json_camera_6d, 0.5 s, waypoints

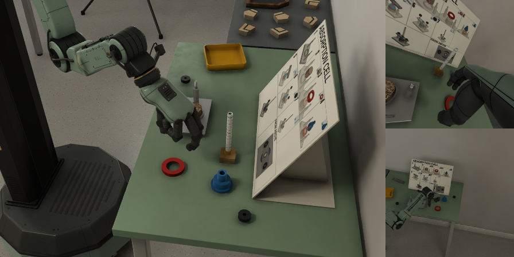R -37 17 1174, 1 75 66, 80 39 -45, 72, tips 19 11 149, 31 102 150, 8 101 150, -14 48 80. Camera 851, -1 -76 -66
{"arm": {"position": [-0.037, 0.017, 1.174], "rotation": [0.595, -0.535, 0.600, 0.804, 0.390, -0.449], "gripper": 0.072, "thumb": [0.019, 0.011, 0.149], "index": [0.031, 0.102, 0.150], "middle": [0.008, 0.101, 0.150], "ring": [-0.014, 0.048, 0.080]}}

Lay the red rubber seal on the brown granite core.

{"arm": {"position": [-0.050, 0.069, 1.153], "rotation": [0.609, -0.525, 0.595, 0.793, 0.394, -0.464], "gripper": 0.072, "thumb": [0.020, 0.011, 0.149], "index": [0.031, 0.102, 0.150], "middle": [0.008, 0.102, 0.150], "ring": [-0.014, 0.048, 0.079]}}
